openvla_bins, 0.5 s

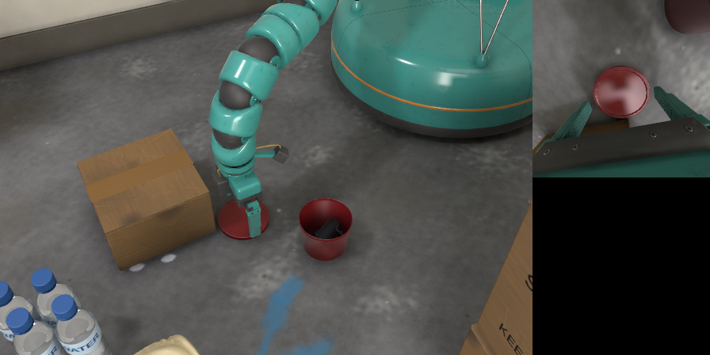R -48 63 1142, 5 68 73, 44 64 -63, 110. Camera 908, -5 -68 -73

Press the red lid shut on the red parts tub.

130 134 134 128 128 128 255
